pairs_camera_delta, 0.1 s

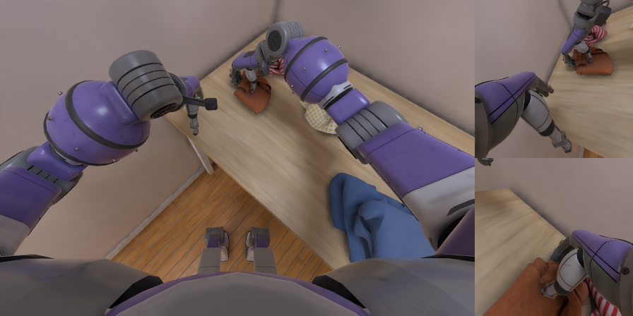R 20 -260 604, 0 36 93, -82 -54 21, 51, tips 15 9 125, 21 76 125, 4 75 126, -12 77 122. L -108 -123 452, 0 36 93, 0 93 -36, 96, tips 15 11 123, 21 -104 125, 4 -104 126, -12 -105 122. Base. Head 0 69. Camera 1298, 0 -36 -93

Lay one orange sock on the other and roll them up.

R: position x=+0 y=+0 z=+0 grip=-8 thumb thumb_x=+0 thumb_y=+4 thumb_z=+0 index index_x=+0 index_y=-5 index_z=+0 middle middle_x=+0 middle_y=-5 middle_z=+0 ring ring_x=+0 ring_y=-5 ring_z=+0 | L: grip=-1 thumb thumb_x=+0 thumb_y=+0 thumb_z=+0 index index_x=+0 index_y=+0 index_z=+0 middle middle_x=+0 middle_y=+0 middle_z=+0 ring ring_x=+0 ring_y=+0 ring_z=+0 | base forward=+0 left=+0 turn_left=+0.0 | head pan=+0.0 tilt=-0.1
